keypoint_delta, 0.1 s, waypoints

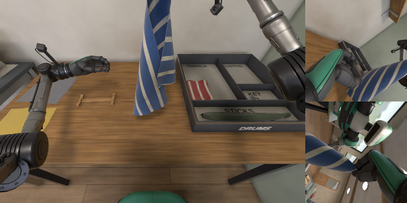R 18 33 356, -98 18 -7, 7 0 -100, 0, tips 14 44 124, 23 50 126, 3 48 125, -13 47 122, -28 49 110. L -210 282 453, 93 0 -37, -37 0 -93, 37, tips 15 -21 124, 21 -73 125, 4 -73 125, -12 -73 121, -28 -74 109. Base. Head 0 43. Camera 533, 0 74 67, 100 0 0

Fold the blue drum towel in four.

R500500499499501501499501501t504520491i497486494m502493497r500500500l500501500 L499500500499500496503500504t500501500i499499499m501499499r500500500l499501500 B500500500 E501500
